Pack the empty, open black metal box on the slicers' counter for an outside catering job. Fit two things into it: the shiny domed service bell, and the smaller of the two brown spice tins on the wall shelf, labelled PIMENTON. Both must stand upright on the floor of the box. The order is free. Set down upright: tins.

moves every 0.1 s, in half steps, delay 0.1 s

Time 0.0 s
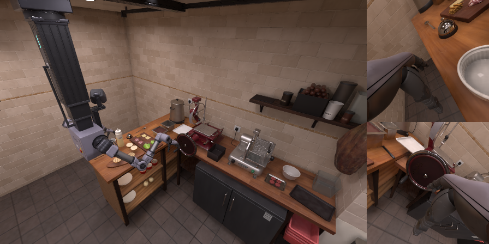C530 R478764558500600500564500577096t515488623i526605624m505606625r484606622l460602603e413761494 L268809663500600500436500423096t515512623i526395624m505394625r484394622l460398603e196723600

hold
R500496500 L500496500e500496500
R500488500e500488500 L500488500e500488500
R500478500e500478500 L500476500e500478500
R500466500e500466500 L500466500e500466500
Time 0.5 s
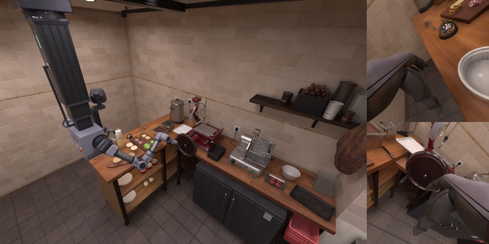C530 R478762558500600500564500577096t515488623i526605624m505606625r484606622l460602603e413758495 L268807663500600500436500423096t515512623i526395624m505394625r484394622l460398603e196720600

R500456500e502458499 L500454500e503430518
R500446500e503452503 L500446500e511402536
R500444500e503450503 L498442501e511410530
R500444500e502450501 L498446499e506434513
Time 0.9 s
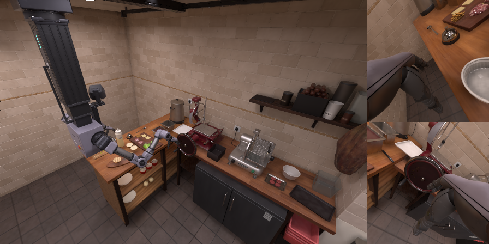C530 R478752558500600500564500577096t515488623i526605624m505606625r484606622l460602603e413749495 L268797664499600500436500423096t515512623i526395624m505394625r484394622l460398603e197704605

R502450499e500452500 L497450497e501452502
R500450500e500452500 L498448499e500452500
R500452500e500452500 L498448499e500452500
R500454500e500454500 L498450499e500454500
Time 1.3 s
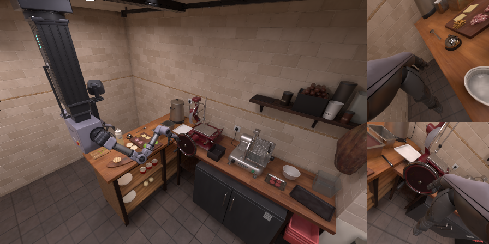C530 R478741558500600500564500577096t515488623i526605624m505606625r484606622l460602603e413738495 L269787664500600500436500423096t515512623i526395624m505394625r484394622l460398603e197694605

R500456500e500454500 L498452499e499456498
R500452500e500452500 L498448499e501452502
R500450500e500452500 L498446499e501450504
R500450500e500452500 L498448499e501450502
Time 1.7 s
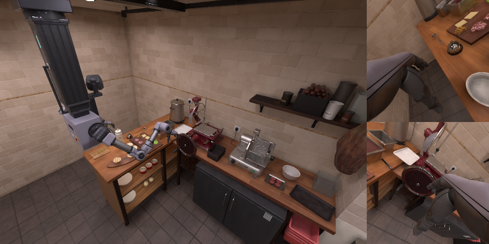C530 R478731558500600500564500577096t515488623i526605624m505606625r484606622l460602603e413728495 L269777664499600500436500423096t515512623i526395624m505394625r484394622l460398603e197684605

R500454500e500454500 L498450499e500454500
R500456500e500454500 L498452499e499456498
R500452500e500452500 L498448499e500452500
R500454500e500452500 L498452499e498458494
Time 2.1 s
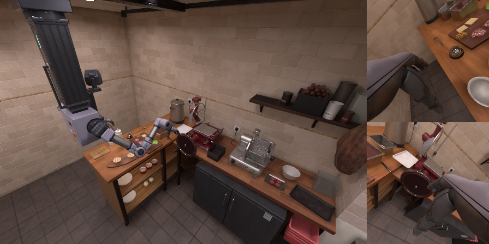C530 R478722558500600500564500577096t515488623i526605624m505606625r484606622l460602603e413719495 L269767664500600500436500423096t515512623i526395624m505394625r484394622l460398603e197674605

R500462500e497456497 L498460499e490504465
R500474500e497468497 L499472498e489518464
Le497512482
hold
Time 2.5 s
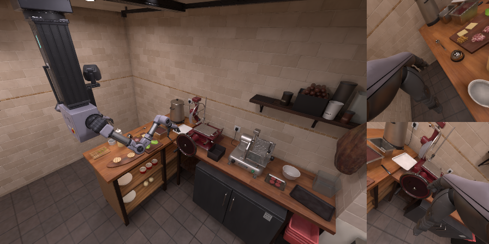C530 R478716558500600500564500577096t515488623i526605624m505606625r484606622l460602603e412712494 L268761663500600500436500423096t515512623i526395624m505394625r484394622l460398603e196674600

R500498500
hold
hold
hold
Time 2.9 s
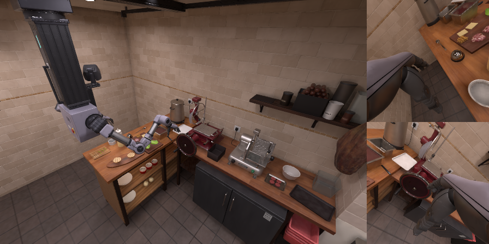C530 R478716558500600500564500577096t515488623i526605624m505606625r484606622l460602603e413712495 L268761663500600500436500423096t515512623i526395624m505394625r484394622l460398603e196674600

B501501504
B502502513
L499498502 B504505526
B506507540
B508510551
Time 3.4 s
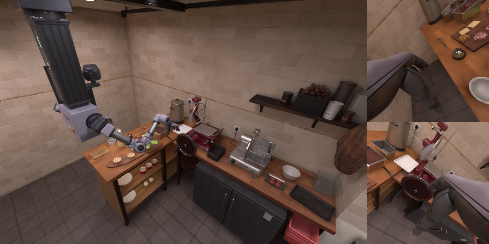C530 R476716568500600500560500580096t515488623i526605624m505606625r484606622l460602603e413712504 L261761663500600500440500420096t515512623i526395624m505394625r484394622l460398603e190673596

L500500500 B510512561
B511514570
B511514575
B512515580
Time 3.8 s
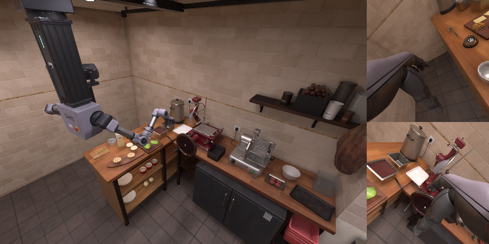C530 R462716604500600500545500589096t515488623i526605624m505606625r484606622l460602603e411712532 L233761660500600500455500411096t515512623i526395624m505394625r484394622l460398603e174674579

B513516582
B513516581
B512515580
B511514574
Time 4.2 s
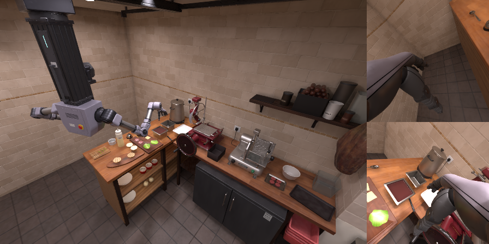C530 R434716646500600500523500597096t515488623i526605624m505606625r484606622l460602603e401712564 L198761648500600500477500403096t515512623i526395624m505394625r484394622l460398603e160674556

B510513569
B509511559
B507509550
B506507538
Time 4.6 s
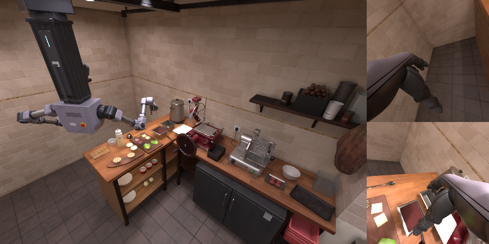C530 R405716675500600500504500600096t515488623i526605624m505606625r484606622l460602603e389712587 L173761632500600500496500400096t515512623i526395624m505394625r484394622l460398603e153674536

B504505525
B502502512
hold
hold
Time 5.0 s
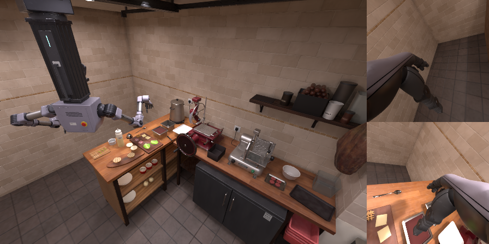C530 R394716683500600500498500600096t515488623i526605624m505606625r484606622l460602603e385712592 L166761626500600500502500400096t515512623i526395624m505394625r484394622l460398603e152674531

hold
hold
R480520497500492500500t500502501i500498501m500497500r500497500l500498501 L523498501504500493500
R460544493500484500500t500505501m500499500r500496500l501497501 L551494502510502485500
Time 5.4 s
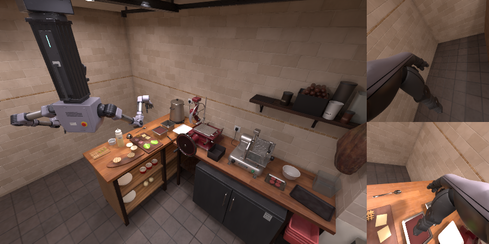C530 R394716683500600500498500600096t515488623i526605624m505606625r484606622l460602603e385713592 L166761626500600500502500400096t515512623i526395624m505394625r484394622l460398603e152675530

R438570487500478500500t500519504i499491503m500495501 L577490500516502476500
R427578486500474500500t500501500i500498500m500498500l500501500 L588486501519502473500
R420586484500470500500l500501500 L599482502520500469500
R418588485500470500500i500503499 L598476500519498467500
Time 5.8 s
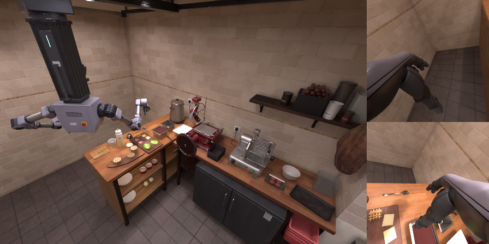C530 R381730680500600500481500598089t515497625i525599626m505602626r484602622l461600604e376721586 L183758627517598511502511401096t515512623i526395624m505394625r484394622l460398603e157685522

R421586486501470502500 L593472497519496467500
R418588485501470502500t500499500 L586470495518496468500
R420588484500470500500 L584468494517496466500
R418588485500470500500 L577464494517494466500
